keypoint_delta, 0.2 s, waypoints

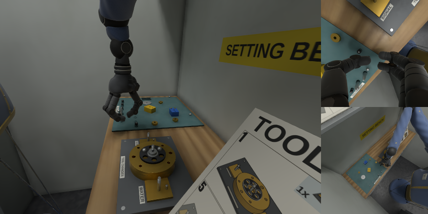R -131 263 532, 1 100 -1, -72 0 -69, 17, tips 0 -20 158, 15 19 160, -15 19 160. Camera 328, 2 37 93, 100 -5 0

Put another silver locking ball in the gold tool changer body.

R481508537500500500499501502t500499500i500500500m500501500
